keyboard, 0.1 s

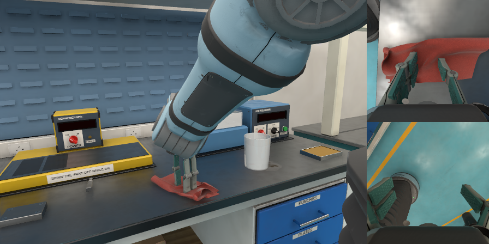R 833 155 411, 0 100 0, 93 0 -37, 120. L -11 318 640, 0 100 -1, -67 0 74, 40. Camera 339, -1 21 98, 100 4 0

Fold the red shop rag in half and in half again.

L> a1 s1 x10
